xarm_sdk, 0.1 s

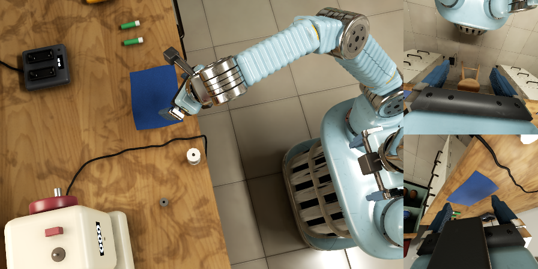R 640 -246 83, 38 -30 -87, 65 76 3, 94. L 312 20 180, 0 0 -100, 0 100 0, 94. Camera 647 85 920, -5 -26 -96, -98 21 -1
right.set_servo_cartesian([639.7, -245.7, 82.5, 178.3, 29.0, 138.4])
right.set_gripper_position(850)
left.set_servo_cartesian([312.2, 20.4, 180.4, 179.9, -0.1, -180.0])
left.set_gripper_position(850)

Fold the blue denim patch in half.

right.set_servo_cartesian([645.8, -243.7, 79.3, 179.8, 29.9, 141.9])
left.set_servo_cartesian([312.0, 20.4, 180.4, 180.0, 0.0, -180.0])
